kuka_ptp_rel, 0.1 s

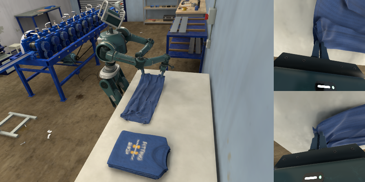R joints 73 0 -86 52 -98 90 -124, 508 12 886, -18 0 -98, -7 -100 1, 4. L joints 67 22 -97 123 -127 89 98, 311 26 884, 18 -3 -98, -7 -100 2, 5. Torso joints 445. Base. Camera 727 -1531 1817, -25 77 -58, 96 26 -7

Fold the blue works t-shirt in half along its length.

R: PTP_REL {A1 0.76, A2 1.12, A3 0.37, A4 1.82, A5 0.45, A6 0.86, A7 0.64}
R: GRIP(2.7)
L: PTP_REL {A1 0.73, A2 -0.79, A3 1.03, A4 0.31, A5 1.34, A6 1.17, A7 0.42}
L: GRIP(3.7)
